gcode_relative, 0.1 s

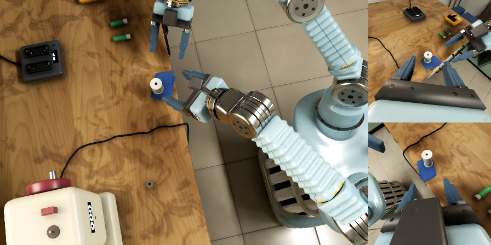R 602 -356 61, 32 62 -72, 89 -45 0, 70. L 600 -218 125, 54 -60 -58, -74 -67 0, 70. Camera 647 85 920, -5 -26 -96, -98 21 -1

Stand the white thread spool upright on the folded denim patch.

M2
